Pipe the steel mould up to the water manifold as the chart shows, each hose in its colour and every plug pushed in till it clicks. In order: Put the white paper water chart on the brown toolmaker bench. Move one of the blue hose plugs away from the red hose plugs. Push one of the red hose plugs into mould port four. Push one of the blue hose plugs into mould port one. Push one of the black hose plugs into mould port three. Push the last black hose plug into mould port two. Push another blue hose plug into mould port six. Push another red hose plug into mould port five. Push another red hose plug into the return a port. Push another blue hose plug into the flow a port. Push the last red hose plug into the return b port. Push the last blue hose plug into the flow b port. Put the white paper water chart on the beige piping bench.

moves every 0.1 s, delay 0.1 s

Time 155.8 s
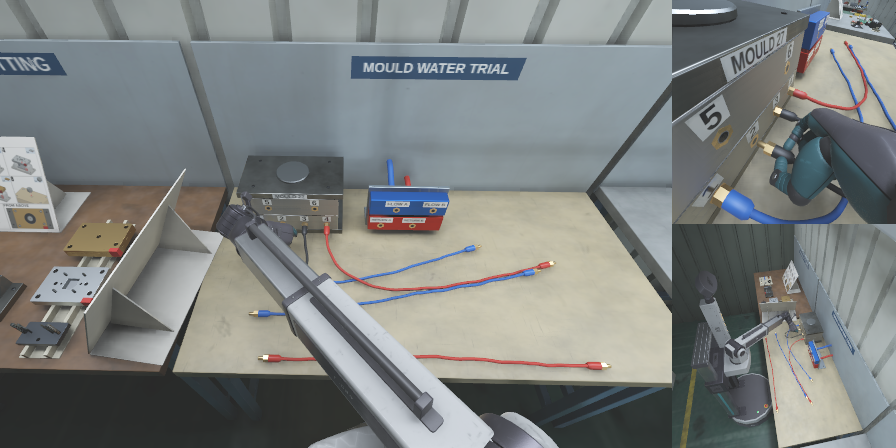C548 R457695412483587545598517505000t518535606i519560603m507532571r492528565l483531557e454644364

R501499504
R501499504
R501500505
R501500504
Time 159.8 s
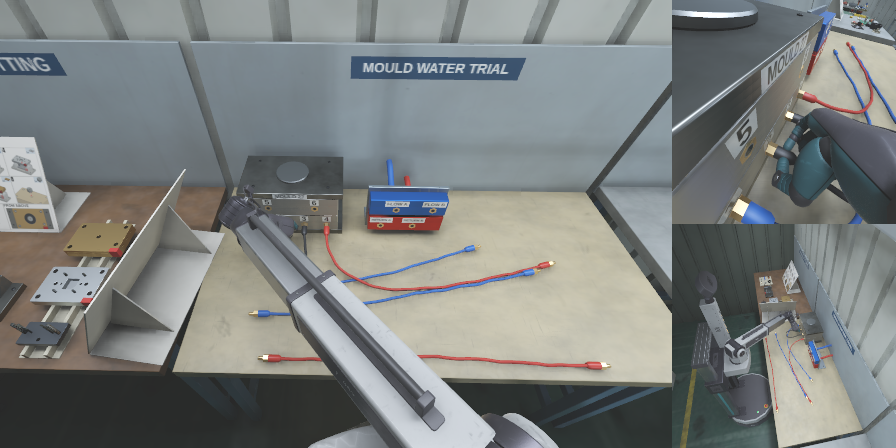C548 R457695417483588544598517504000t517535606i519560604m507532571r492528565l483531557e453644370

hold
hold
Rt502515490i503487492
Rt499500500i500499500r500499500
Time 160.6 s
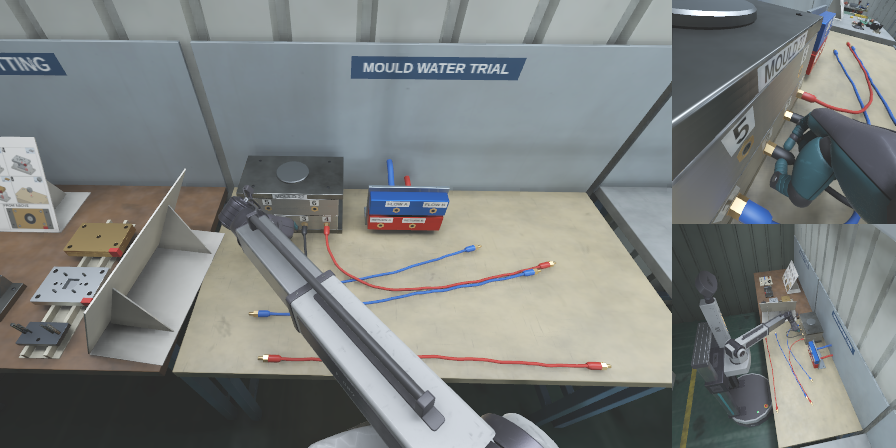C548 R457695416483589543598517504000t517533606i518562604m507532571r492529566l483531557e453643370

Rt500496500i500505501m500500501
Rt500491499i499509501m500502505r500500503l499501504
Rt500492498i499509500m500502509r500501506l499500506
Ri499505500m500502509l500500510
Rm500502508r499502508l500501507
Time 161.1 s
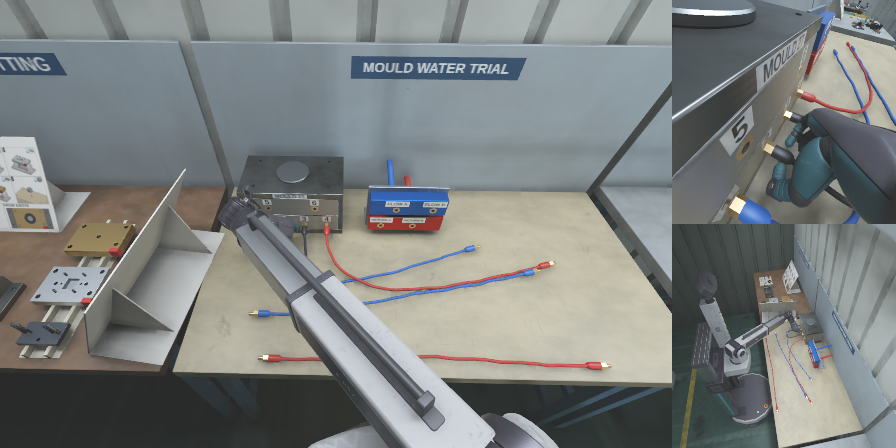C548 R457695416483589543598517504013t517525605i518571605m507534577r492529570l482532561e453643370

Rm500502507l500501504
R500497498i500499500m500501505l500501502
R500492493500499500500r500500502l500500502
R495485483500493500500m500500502r500500501l500500504
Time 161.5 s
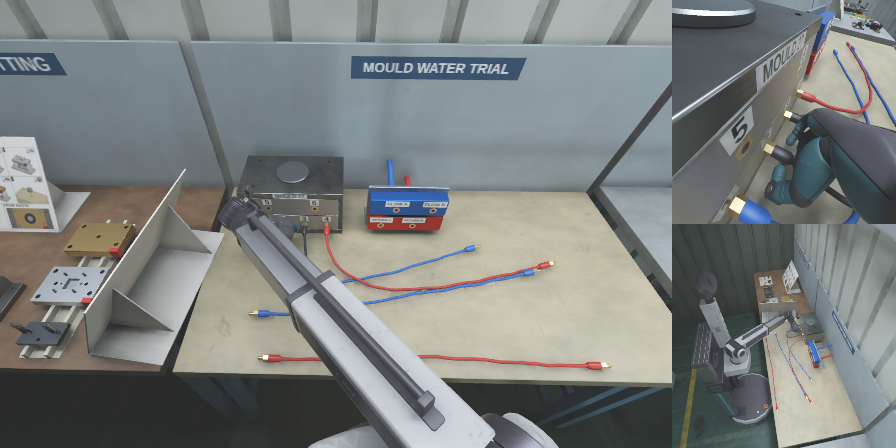C548 R457694416483589543598517504015t517524604i517572605m507536585r491531577l482532567e453642369

R485479472500486499500
R476477464501479499500l500500502
R470479463501475499500
R467482464501473498500
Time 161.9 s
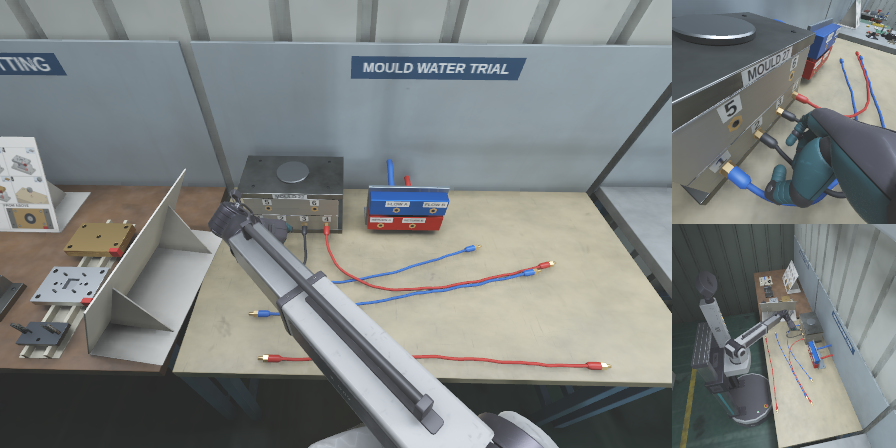C548 R449686403475588539595516527014t517524604i517571605m507536587r491531578l482532570e453635351

R464485466501472498500
R466487469502474499500
R471489474501477500500
R477492480501482500500
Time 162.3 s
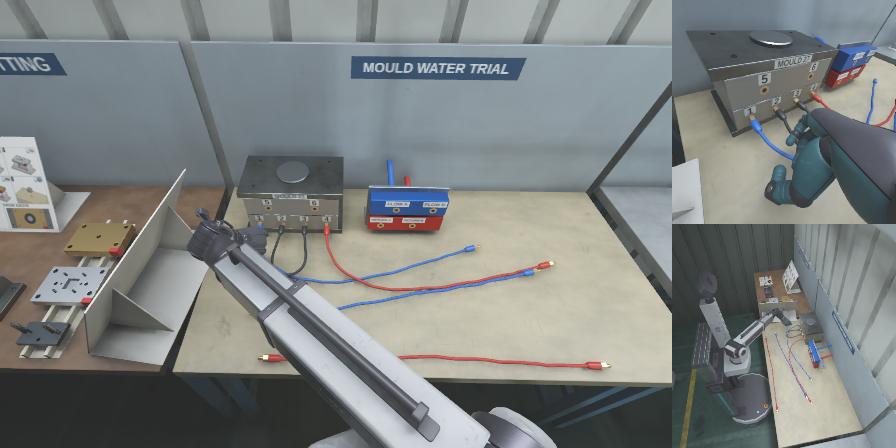C548 R434680389464589529579512560014t517524604i517571605m507536587r491531578l482532570e451631336

R483495485501487500500
R489497491500491500500
hold
R500500501500499501500
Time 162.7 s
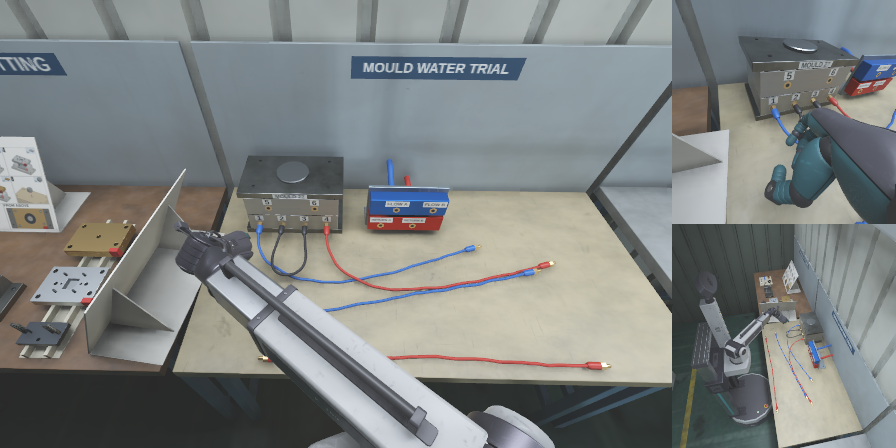C548 R427678383460589523567511573014t517524604i517571605m507536587r491531578l482532570e450630332

R502500501
hold
B500497500
B500488500
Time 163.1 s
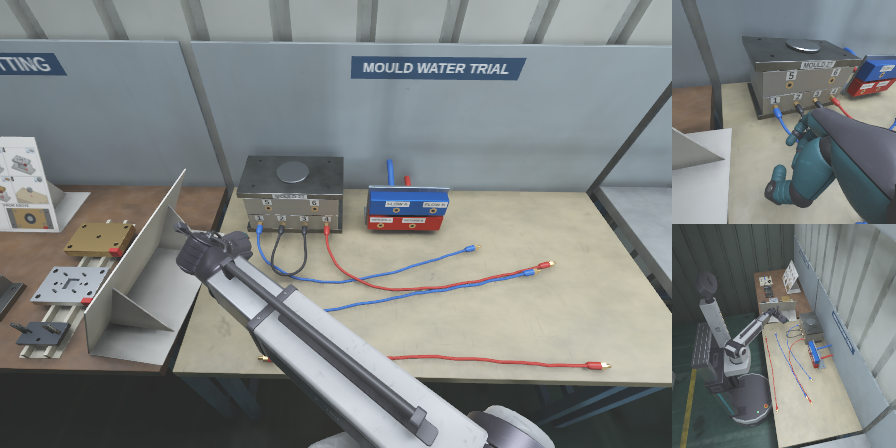C548 R427678383460589523567511573014t517524604i517571605m507536587r491531578l482532570e451630332

B500475500
B500461500
B500451500
B499443500
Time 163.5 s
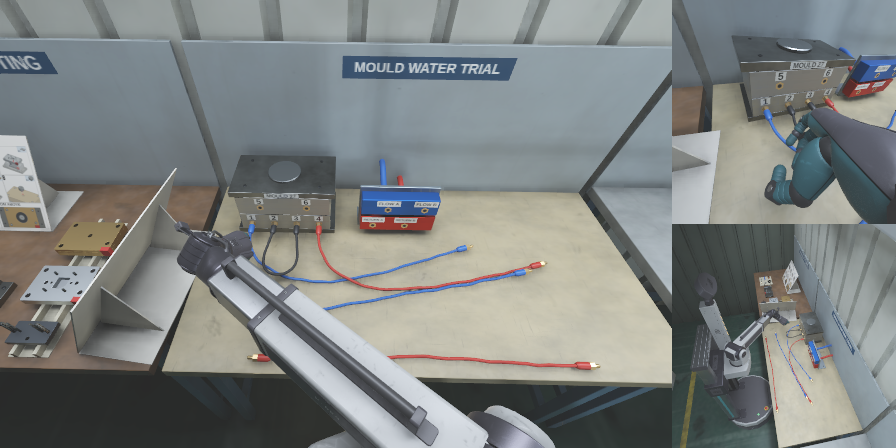C549 R435680382460589524568511573014t517524604i517571605m507536587r491531578l482532570e461632331

B499437500
B499435500
B500437500
B500441500
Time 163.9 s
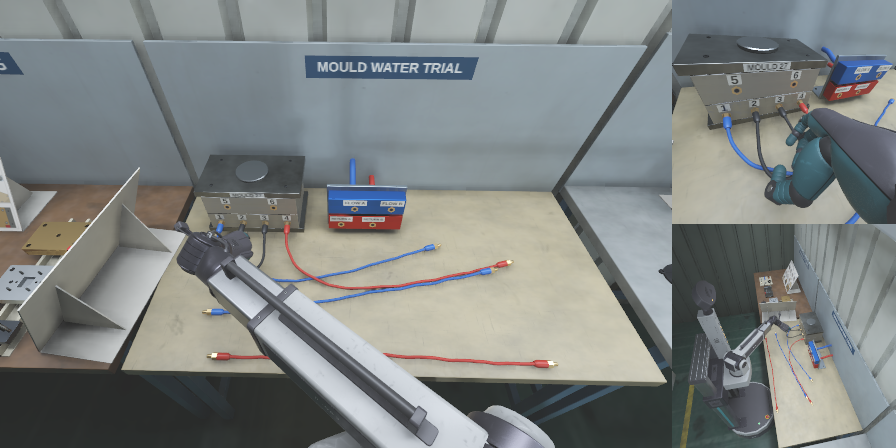C549 R441680383460588523567511574014t517524604i517571605m507536587r491531578l482532570e468632332

B500449500
B499459500
B500471500
B500485500
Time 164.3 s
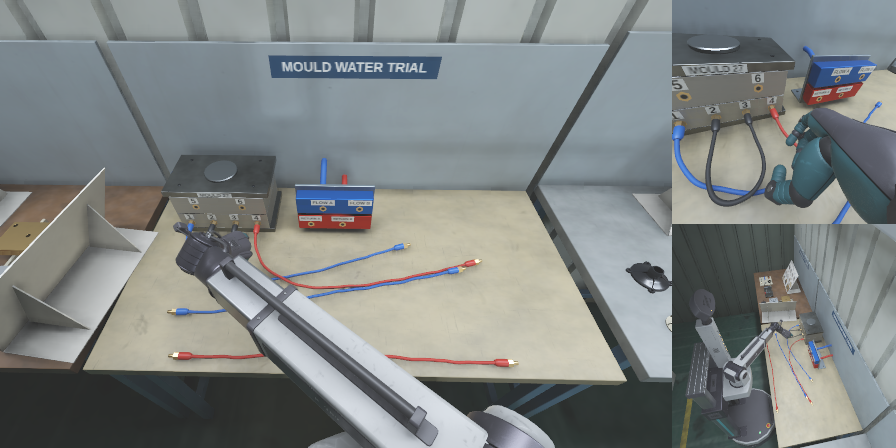C548 R428678384460588524568511573014t517524604i517571605m507536587r491531578l482532570e452630333

hold
hold
hold
hold
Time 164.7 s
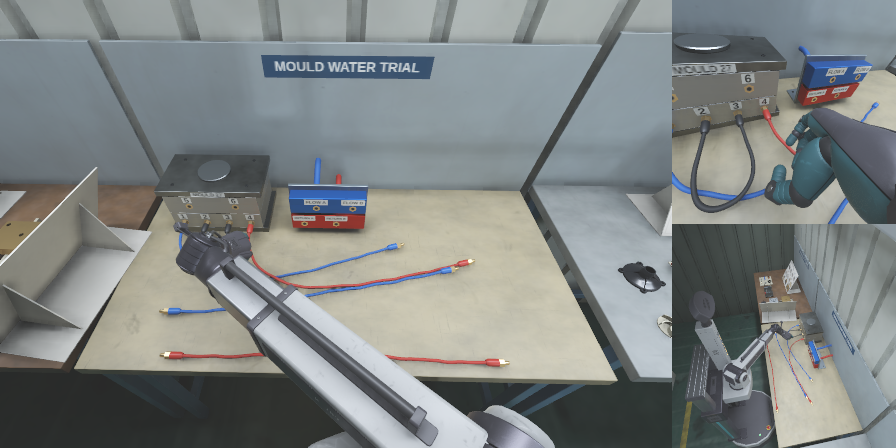C548 R425679381460589524567511573014t517524604i517571605m507536587r491531578l482532570e448631330

R497502496
R490506490500498500500
R479512480501491500500
R471517473501484500500
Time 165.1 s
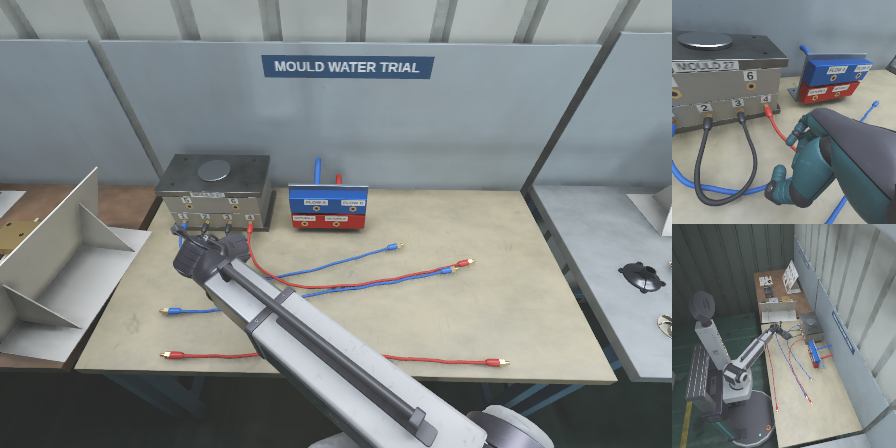C548 R422681378460589523566511575014t517524604i517571605m507536587r491531578l482532570e446633326

R468518469501479500500
R467517468502475500500
R466512467502473500500
R466509465502472501500
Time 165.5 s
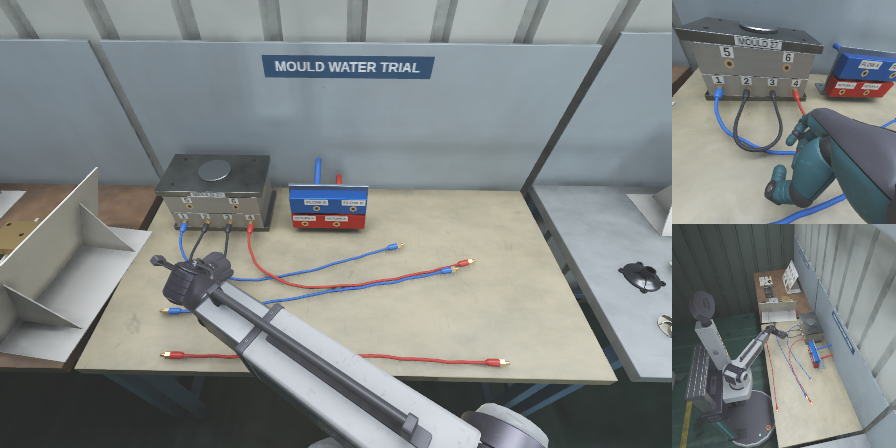C548 R408688364455589512539508592014t517524604i517571605m507536587r491531578l482532570e443640316

R467507464501474501500
R470507465501478501500
R477510472501484501500
R486513482501490501500
